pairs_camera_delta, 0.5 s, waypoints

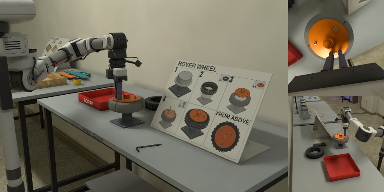R -104 0 1243, 1 97 25, 35 23 -91, 16. Base. Camera 438, 0 -97 -25

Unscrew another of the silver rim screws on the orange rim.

position x=+0 y=+0 z=+0 rotation rx=+0.6 ry=+67.4 rz=+17.5 | base forward=+0 left=+0 turn_left=+0.0
